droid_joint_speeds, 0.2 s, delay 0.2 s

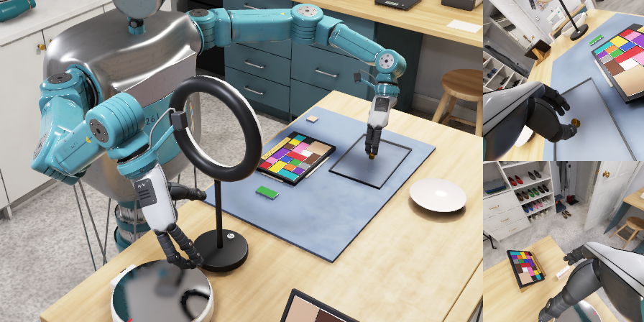R joints 102 43 -39 52 57 -102 71, 631 -432 328, 25 61 -75, 50 -75 -44, 96, tips 15 -12 123, 21 106 124, 4 106 125. L joints 98 51 -99 60 130 -65 -71, 583 341 60, 0 0 -100, -36 93 0, 29, tips 15 -25 124, 24 -69 125, 6 -69 125. Torso joints 284. Base. Camera 1172 -1025 1010, -50 66 -57, 80 60 -1

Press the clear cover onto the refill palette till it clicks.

[-0.02, 0.01, 0.01, 0.02, 0.01, 0.00, 0.01, 0.00, 0.000, 0.000, 0.000, 0.000, 0.000, 0.000, 0.000, 0.000, 0.000, -0.11, -0.04, -0.05, -0.07, 0.07, 0.09, -0.13, 0.77, 0.001, -0.018, -0.001, 0.000, 0.025, 0.000, 0.000, 0.027, -0.001, 0.004, 0.000, 0.000, 0.00]
